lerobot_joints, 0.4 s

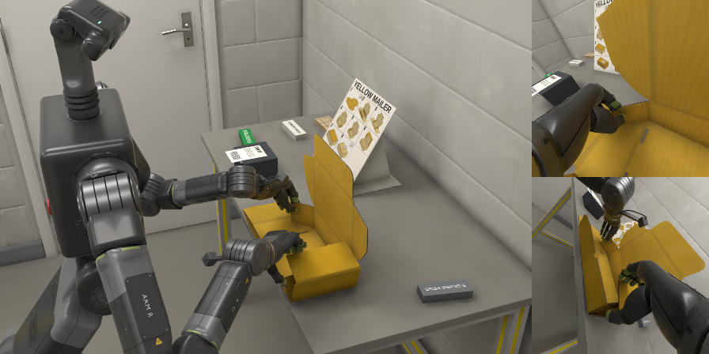R joints 4 50 -26 134 38 -45 -11, 369 -137 905, 44 12 -89, 47 81 34, 69, tips 15 5 124, 21 89 126, 4 88 125, -12 89 122, -28 91 109. L joints 16 13 -35 108 -26 -87 91, 492 145 848, 43 -15 -89, -60 -78 -16, 0, tips 14 -47 122, 17 -58 125, 3 -61 124, -13 -55 122, -28 -57 110. Torso joints 326. Base. Camera 20 -1186 1802, 24 82 -51, 95 -30 -3
{"right_j1.pos": 3.7, "right_j2.pos": 50.0, "right_j3.pos": -26.2, "right_j4.pos": 134.4, "right_j5.pos": 38.3, "right_j6.pos": -44.9, "right_j7.pos": -10.8, "right_grip.pos": 72, "right_thumb_x.pos": 15.3, "right_thumb_y.pos": 5.1, "right_thumb_z.pos": 124.5, "right_index_x.pos": 21.4, "right_index_y.pos": 89.5, "right_index_z.pos": 125.6, "right_middle_x.pos": 3.9, "right_middle_y.pos": 88.5, "right_middle_z.pos": 125.5, "right_ring_x.pos": -12.3, "right_ring_y.pos": 89.0, "right_ring_z.pos": 121.8, "right_little_x.pos": -27.8, "right_little_y.pos": 90.5, "right_little_z.pos": 108.8, "left_j1.pos": 16.1, "left_j2.pos": 12.7, "left_j3.pos": -35.2, "left_j4.pos": 108.4, "left_j5.pos": -26.2, "left_j6.pos": -87.3, "left_j7.pos": 91.1, "left_grip.pos": 0, "left_thumb_x.pos": 14.2, "left_thumb_y.pos": -47.0, "left_thumb_z.pos": 121.8, "left_index_x.pos": 17.0, "left_index_y.pos": -57.9, "left_index_z.pos": 124.6, "left_middle_x.pos": 3.4, "left_middle_y.pos": -61.1, "left_middle_z.pos": 123.9, "left_ring_x.pos": -12.5, "left_ring_y.pos": -55.2, "left_ring_z.pos": 121.8, "left_little_x.pos": -27.7, "left_little_y.pos": -57.3, "left_little_z.pos": 109.6, "t1.pos": 326.4, "forward.pos": 0.0, "left.pos": 0.0, "turn_left.pos": 0.0}

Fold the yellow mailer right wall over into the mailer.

{"right_j1.pos": 0.5, "right_j2.pos": 44.5, "right_j3.pos": -28.6, "right_j4.pos": 133.0, "right_j5.pos": 29.5, "right_j6.pos": -43.2, "right_j7.pos": -12.3, "right_grip.pos": 72, "right_thumb_x.pos": 15.3, "right_thumb_y.pos": 5.2, "right_thumb_z.pos": 124.5, "right_index_x.pos": 21.7, "right_index_y.pos": 89.2, "right_index_z.pos": 125.8, "right_middle_x.pos": 3.9, "right_middle_y.pos": 88.6, "right_middle_z.pos": 125.5, "right_ring_x.pos": -12.3, "right_ring_y.pos": 89.6, "right_ring_z.pos": 121.8, "right_little_x.pos": -27.6, "right_little_y.pos": 91.5, "right_little_z.pos": 108.9, "left_j1.pos": 15.9, "left_j2.pos": 12.6, "left_j3.pos": -35.1, "left_j4.pos": 107.4, "left_j5.pos": -25.9, "left_j6.pos": -87.2, "left_j7.pos": 91.4, "left_grip.pos": 0, "left_thumb_x.pos": 17.2, "left_thumb_y.pos": -66.1, "left_thumb_z.pos": 112.8, "left_index_x.pos": 20.0, "left_index_y.pos": -36.9, "left_index_z.pos": 114.6, "left_middle_x.pos": 4.4, "left_middle_y.pos": -48.1, "left_middle_z.pos": 116.9, "left_ring_x.pos": -12.5, "left_ring_y.pos": -55.1, "left_ring_z.pos": 121.8, "left_little_x.pos": -27.6, "left_little_y.pos": -57.3, "left_little_z.pos": 109.6, "t1.pos": 326.1, "forward.pos": -0.1, "left.pos": 0.0, "turn_left.pos": 0.0}
